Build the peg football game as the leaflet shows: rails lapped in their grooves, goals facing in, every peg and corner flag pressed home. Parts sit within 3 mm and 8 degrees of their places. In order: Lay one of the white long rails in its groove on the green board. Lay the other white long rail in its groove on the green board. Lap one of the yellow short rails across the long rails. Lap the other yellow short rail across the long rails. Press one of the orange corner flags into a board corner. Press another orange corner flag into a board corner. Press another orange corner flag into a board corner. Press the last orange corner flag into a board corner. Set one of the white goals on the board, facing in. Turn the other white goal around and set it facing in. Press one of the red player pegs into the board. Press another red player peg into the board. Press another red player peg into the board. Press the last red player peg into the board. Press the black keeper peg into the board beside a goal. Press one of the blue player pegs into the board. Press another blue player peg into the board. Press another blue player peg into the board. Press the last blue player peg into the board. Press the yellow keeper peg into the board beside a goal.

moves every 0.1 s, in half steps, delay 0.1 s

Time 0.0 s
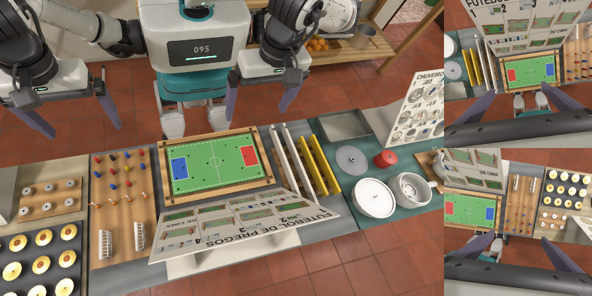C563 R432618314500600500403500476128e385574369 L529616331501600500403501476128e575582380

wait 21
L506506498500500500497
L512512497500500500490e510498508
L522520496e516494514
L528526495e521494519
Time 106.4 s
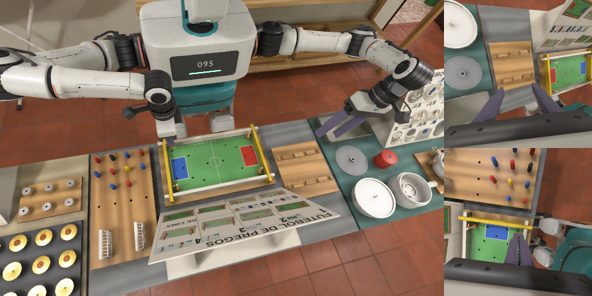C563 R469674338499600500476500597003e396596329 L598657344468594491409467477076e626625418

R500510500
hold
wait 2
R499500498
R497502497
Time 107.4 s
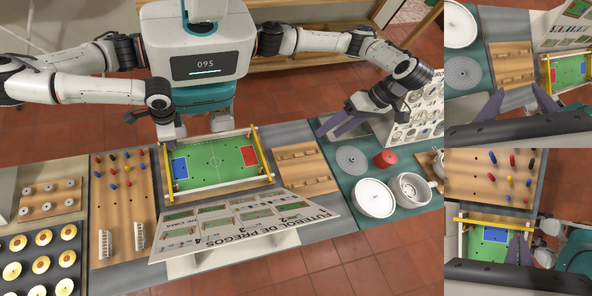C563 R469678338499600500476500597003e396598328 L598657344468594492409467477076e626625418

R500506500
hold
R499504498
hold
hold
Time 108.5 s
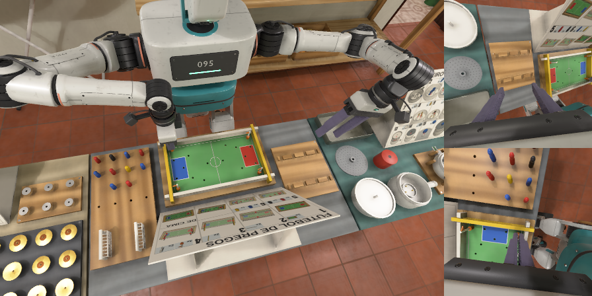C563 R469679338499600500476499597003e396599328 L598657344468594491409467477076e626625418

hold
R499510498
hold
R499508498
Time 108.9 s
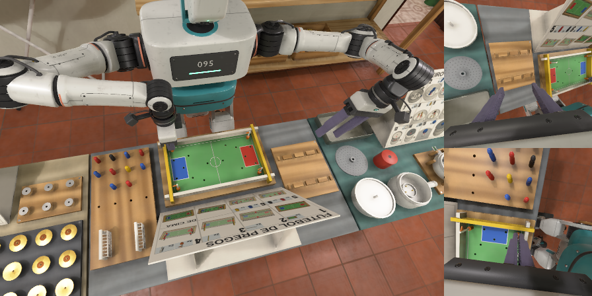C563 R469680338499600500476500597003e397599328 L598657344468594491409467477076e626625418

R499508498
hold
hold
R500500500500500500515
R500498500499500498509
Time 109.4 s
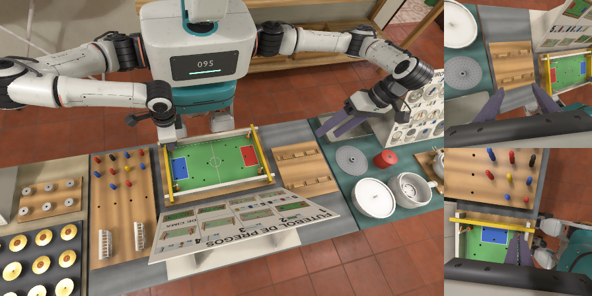C563 R469680338499600501476499597003e397599328 L598657344468594491409467477076e626625418

hold
hold
hold
hold
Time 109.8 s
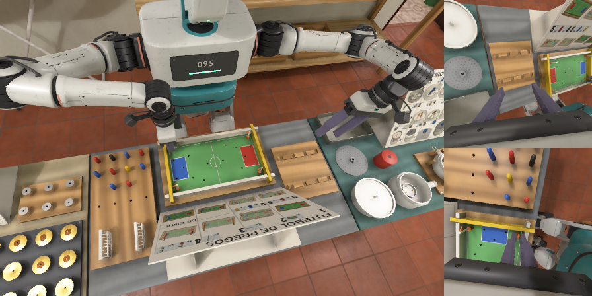C563 R469680338500600500476500597012e396599328 L598657344468594491409467477076e626625418

hold
R500492500
R500480500
R497466497500500500504
R493458487501500502514
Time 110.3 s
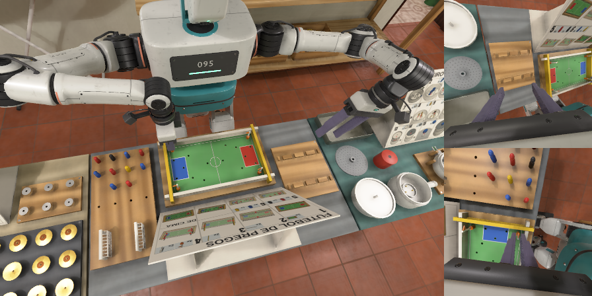C563 R469676337500600500476500597012e395598329 L598657344468594492409467477076e626625418

R484466463
R475480436500500500529
R467492420
R465496412500500500515e473518509
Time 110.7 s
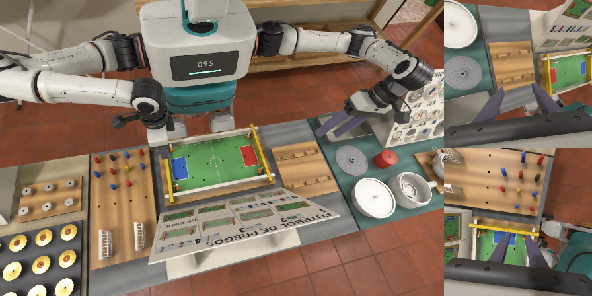C563 R465671328500600500476500597041e391599331 L598657344468594491409467477076e626625418

R465500412
R465500412498500501515
R465502412
R465500412499498502515
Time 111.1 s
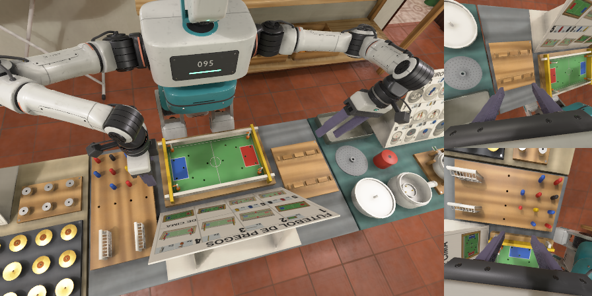C563 R457670308500600501476499597071e386604332 L598657344468594491409467477076e626624418

R465500412
R469498411498500501507e511502493
R481500410
R495498408
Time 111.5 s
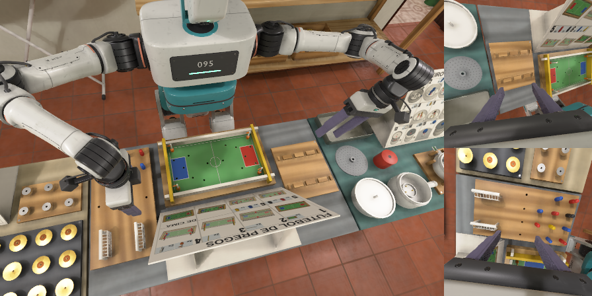C563 R449670289500600501476499597094e387606331 L598657344468594491409467477076e626625418

R513500406
R525504411
R527524427
R521542445
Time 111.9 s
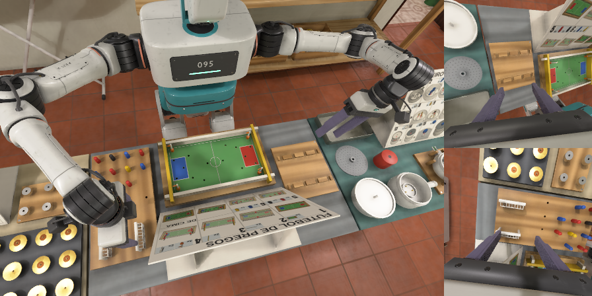C563 R451671270500600501476499597094e398607324 L598657344468594491409467477076e626625418

R511552470
R506550490e503512495
R502536499
R502522499
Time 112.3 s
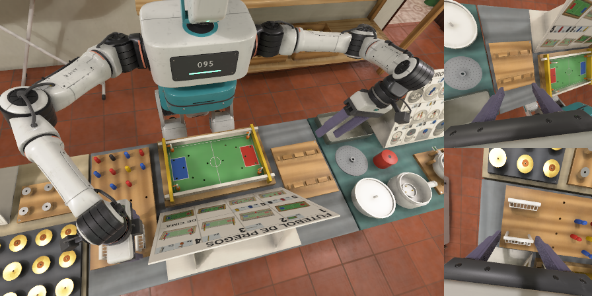C563 R453682265499600501476499597094e404611320 L598657344468594491409467477076e626625418

R500512500
hold
hold
hold
R502500501500500500491
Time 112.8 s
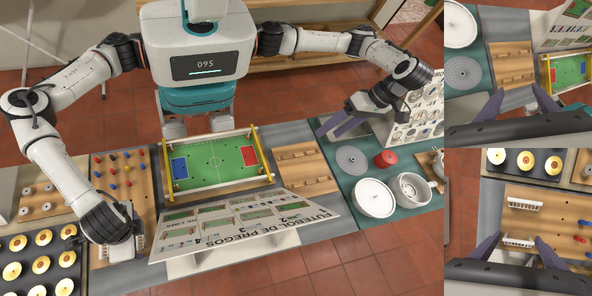C563 R453684265499600500475500597094e403612320 L598657344468594492409467477076e626625418

R503500503500500500460
R501500504500500500460
R500500500500500500460
R500500500500500500490
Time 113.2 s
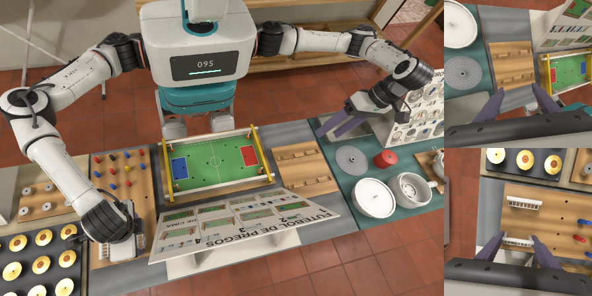C563 R453684265499600500476500597076e403611320 L598657344468594491409467477076e626625418

R500502500500500500490
R500500500500500500490
hold
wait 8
R500492500
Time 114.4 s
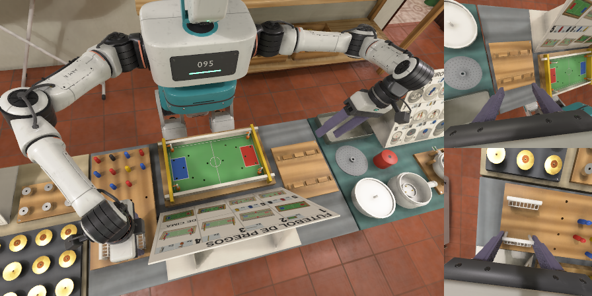C563 R453684265499600500475500597076e403612320 L598657344468594492409467477076e626625418

R500480500
R500462500
R499448502
R500434506
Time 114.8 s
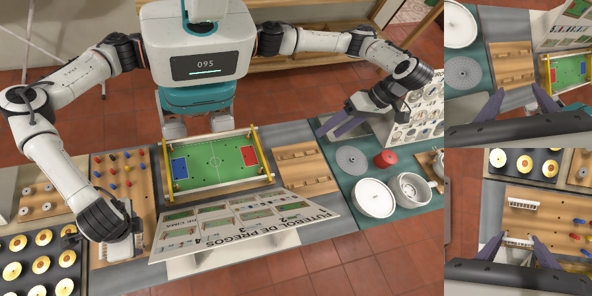C563 R453678265500600500475500597076e403610320 L598657344468594492409467477076e626625418

R498428517
R492448548
R485476578
R482494591e437490537
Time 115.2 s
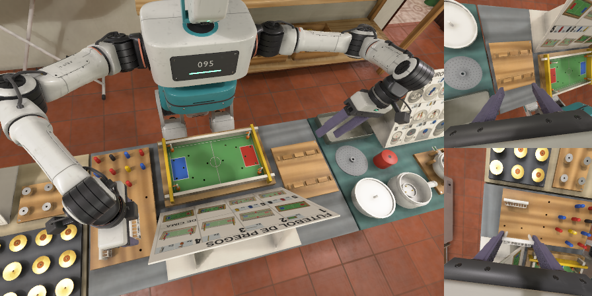C563 R452665275499600499475501597076e397604325 L598657344468594492409467477076e626625418

R483498595
R493500595
R507502591
R539502572
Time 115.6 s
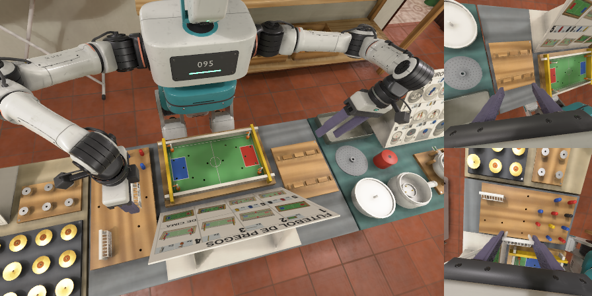C563 R450665293499600499476501597076e388604331 L598657344468594492409467477076e626625418

R572502554
R588502545e559472474
R590502543
R589500539
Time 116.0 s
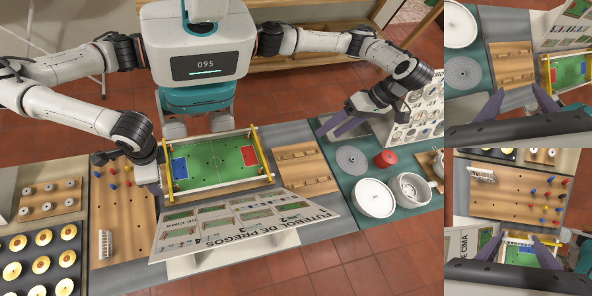C563 R466665304498600500476500597076e394600329 L598657344468594492409467477076e626625418

R587500540
R589500539
R589500539e577480486
R589500539
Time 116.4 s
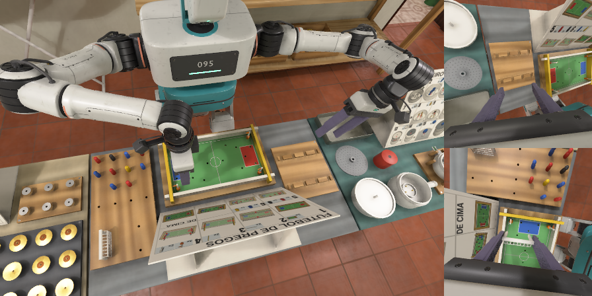C563 R485665313499600500476499597076e410596323 L598657344468594492409467477076e626625418

R589500539
R589500541
R587500541
R587500541e584488511
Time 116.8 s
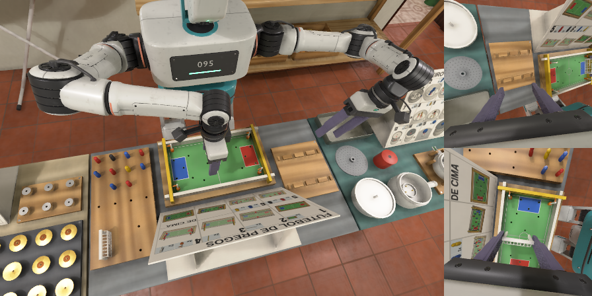C563 R505665321499600500476499597076e429593322 L598657344468594492409467477076e626625418

R587498540
R589498539
R589500541
R587502541
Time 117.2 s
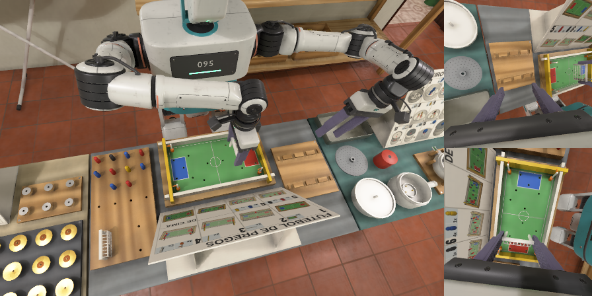C563 R524665330499600500476499597076e448591324 L598657344468594492409467477076e626625418

R582506539
R566526531
R544548520
R521556509
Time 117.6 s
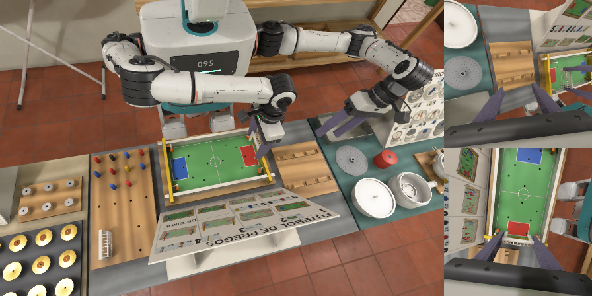C563 R540669337499600500475499597076e466594330 L598657344468594492409467477076e626625418

R507552502
R500538500
R500524500
R499510498
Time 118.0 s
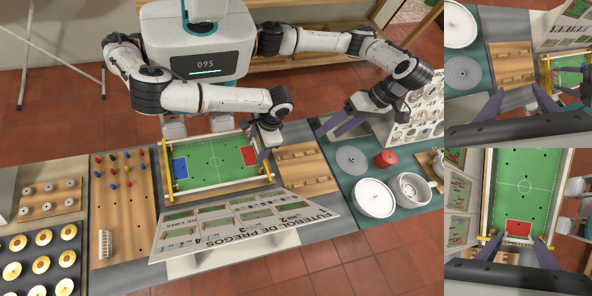C563 R542679338499600500475500597076e469600329 L598657344468594491409467477076e626625418

R500502500
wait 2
R500500500
R499502498
hold
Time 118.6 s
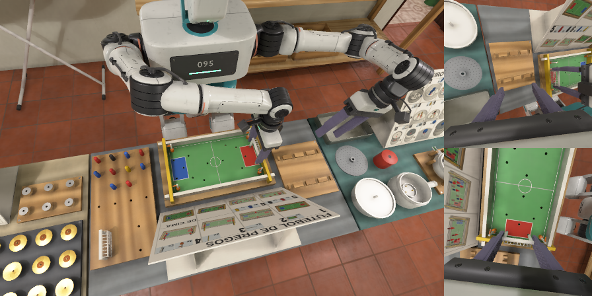C563 R542680338499600500475500597076e469600329 L598657344468594492409467477076e626625418

R500504500
R500504500
R500506500
hold
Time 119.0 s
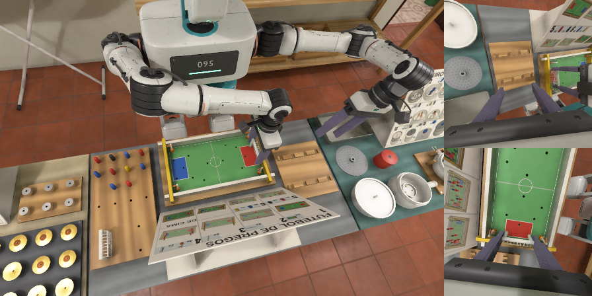C563 R542681338499600500476500597076e469601329 L598657344468594492409467477076e626625418

R500504500
R498504501
hold
hold
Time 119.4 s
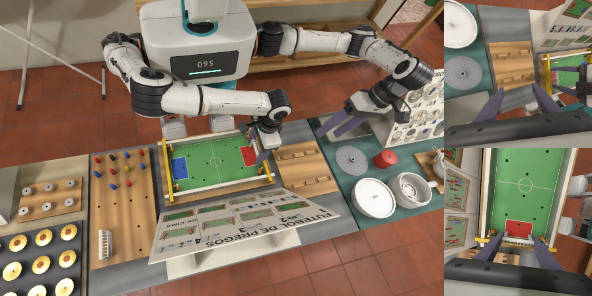C563 R542681338500600500475500597076e469601329 L598657344468594491409467477076e626625418

hold
R498504499
R498510499
R498514499
R498512499
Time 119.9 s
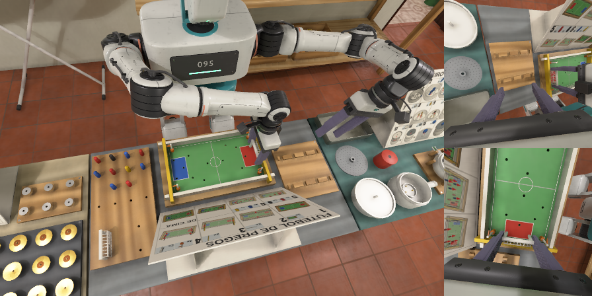C563 R542683338500600500475500597076e469601328 L598657344468594491409467477076e626625418

R498512499
R498514499
R498516499
R498518499
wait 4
R500502500500500500514
R498504501499500502510
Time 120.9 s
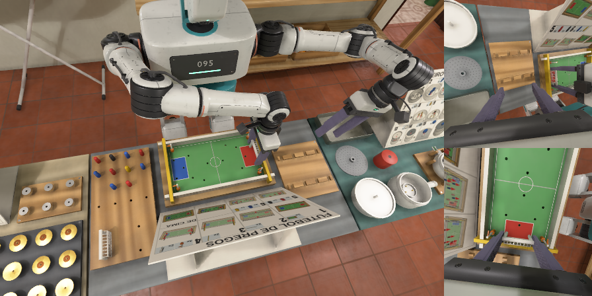C563 R542683338500600500475500597076e469602328 L598657344468594491409467477076e626625418

hold
hold
hold
hold
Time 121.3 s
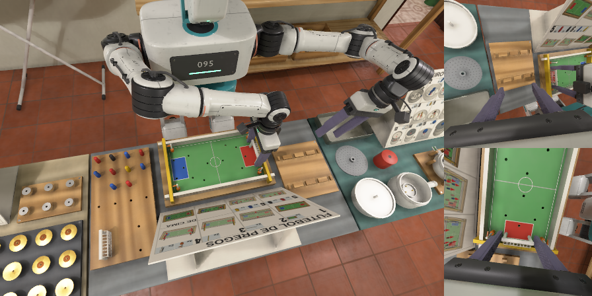C563 R542683338499600500476500597086e469602328 L598657344468594491409467477076e626625418

hold
R499484498
R499466498
R499442498500502500500
R493430498500506500500
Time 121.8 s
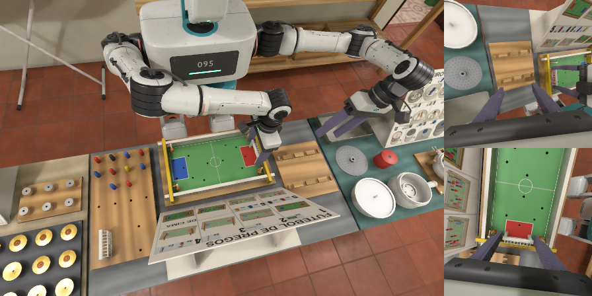C563 R542678338499600500476500597086e469599329 L598657344468594491409467477076e626625418

R472444489500518500500
R454470481500530500505
R445488477500536500500
R445496477500538500500
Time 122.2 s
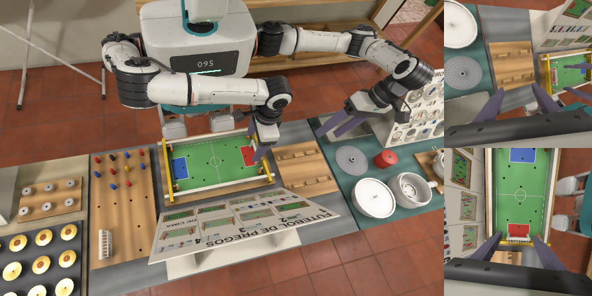C563 R536668336500600500488500599086e462594328 L598657344468594491409467477076e626625418

R445500479502538499500
R445498479502538499500
R445498477501538502500
R445500477501538502500e450480498
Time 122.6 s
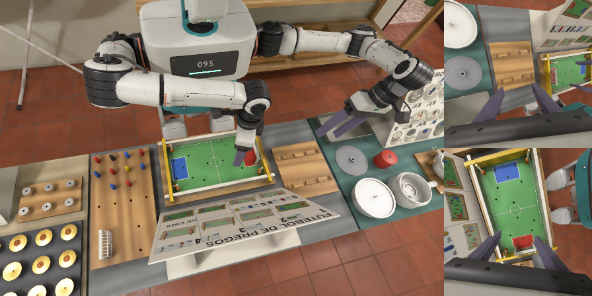C563 R524668331501600500517500598091e450590325 L598657344468594491409467477076e626625418

R445500477501538502500
R443500478500538500500
R443500480500536500500
R445498477501536502500
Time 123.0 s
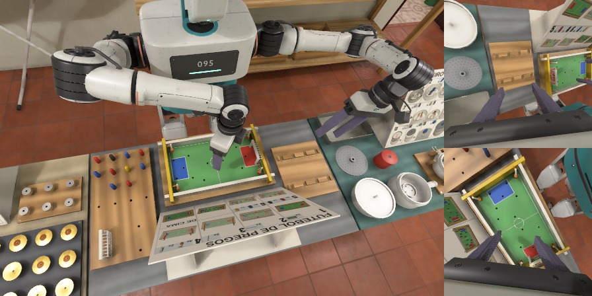C563 R512668326500600500545500589091e438587325 L598657344468594491409467477076e626624418

R445498477501538502500
R445500477500538500505
R445500477500538500500
R445500477501538502500
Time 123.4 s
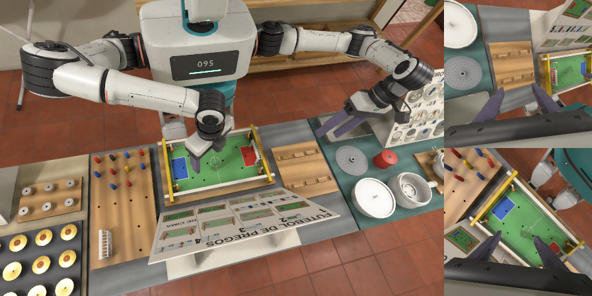C563 R500667322501600500568499573091e426586326 L598657344468594491409467477076e626624418

R445500479501536502500
R447502479499536502505e455494516
R448500474498538501497
R449500472500538500500
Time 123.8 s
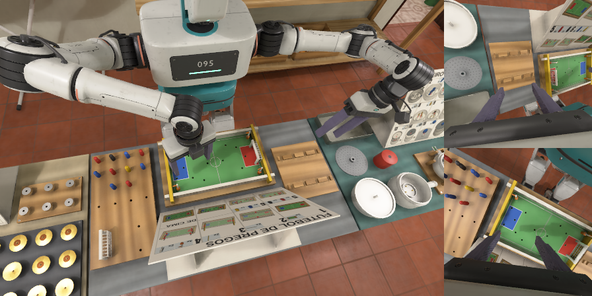C563 R488668317500600500586500551096e415585329 L598657344468594491409467477076e626625418

R451500469501538502500
R453502471501538502507
R453500471500536500500
R453500469500536500500e467498515
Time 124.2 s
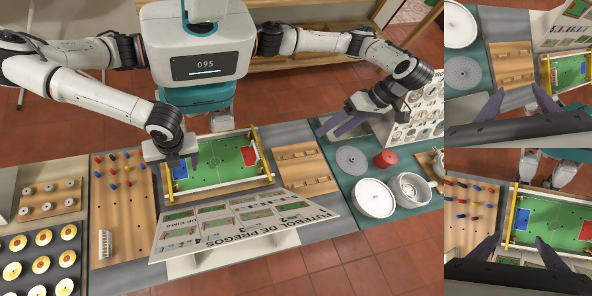C563 R477668311500600500597500523096e406586331 L598657344468594491409467477076e626625418

R452502467501538502500
R453500469499538502500
R453500471498538501500e464522505
R453500471500538500500
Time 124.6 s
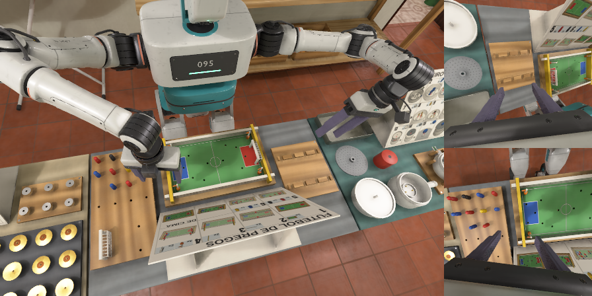C563 R465668303500600500600500491093e397588334 L598657344468594491409467477076e626625418

R453502469500536500500e468524502
R453500469499536502500e468528502
R453500471501538502500
R453500469500538500500
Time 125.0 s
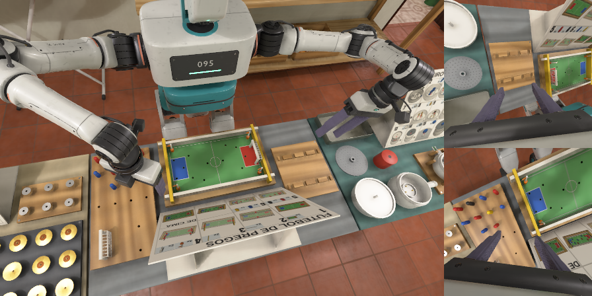C563 R455668297500600500593500464093e390593335 L598657344468594492409467477076e626625418

R453500469500538500500e472524505
R453502471500538500500
R453502469501536502500
R454500464499536502500
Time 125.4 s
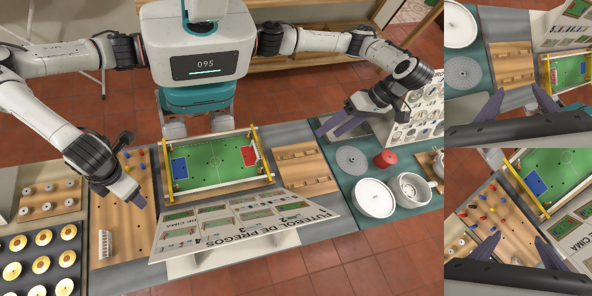C563 R446668291501600501581500441093e385597336 L598657344468594491409467477076e626625418

R461500454498538501500e495512497
R469500446500538500500e506520484
R478500438500538500500
R482502430499536502500
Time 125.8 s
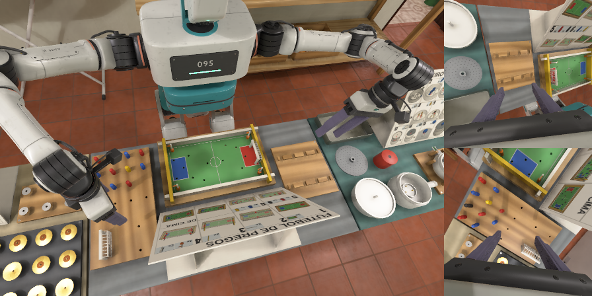C563 R437668281501600500561500421093e384600335 L598657344468594491409467477076e626625418

R483500428499536502500
R486502429498536501500
R488514437498532501500
R489528449498526501500
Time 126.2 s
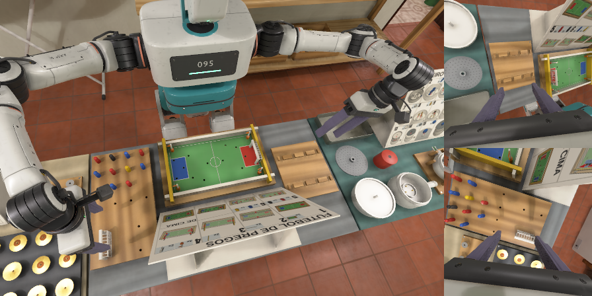C563 R433668266500600501536501407093e392601329 L598657344468594491409467477076e626625418

R494532470498516501500
R497530490
R500532500
R500534500
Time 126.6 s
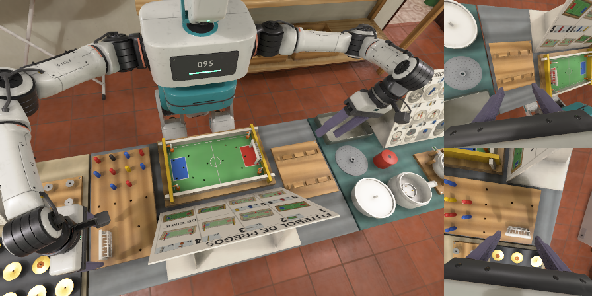C563 R431674259500600500524500403093e396604325 L598657344468594491409467477076e626625418

R500534500
R500530500
R500524500
R500518500
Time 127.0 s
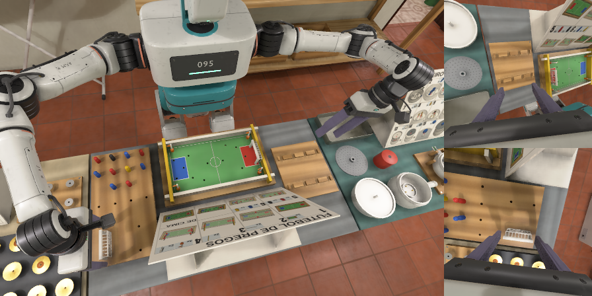C563 R431682259500600500524500403093e395607325 L598657344468594491409467477076e626625418

hold
R500502500
hold
hold
R500500500500500500460
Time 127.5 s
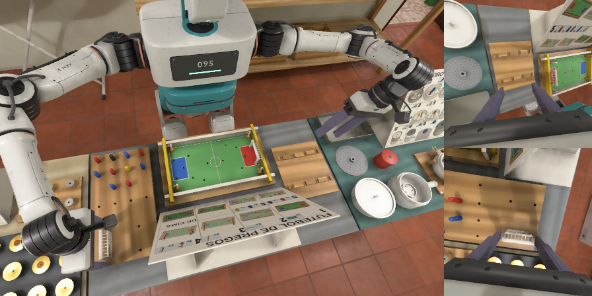C563 R431684259500600500524500403093e395608325 L598657344468594492409467477076e626625418

R500500500500500500460
R500500500500500500460
hold
R500500500500500500460
R500500500500500500490
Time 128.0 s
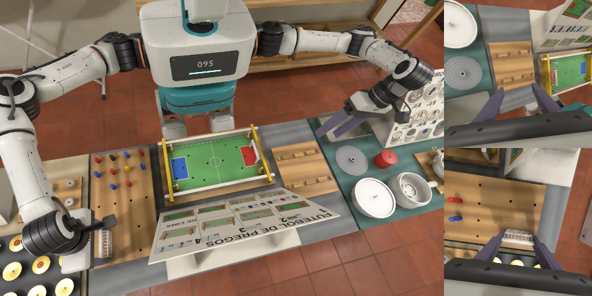C563 R431684259500600500524500403076e395608325 L598657344468594491409467477076e626625418

R500500500500500500490
R500500500500500500490
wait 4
R500486500
R500468500
R500446500500498500500
R501436502500494500500
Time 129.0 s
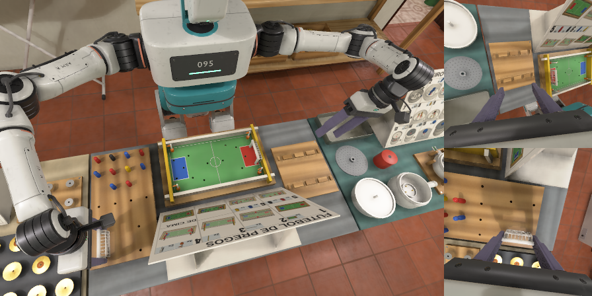C563 R431679259500600500524500403076e395607325 L598657344468594492409467477076e626625418

R505444511500482500500
R507462521502470499500
R508478523502464499500
R508490523500462500500
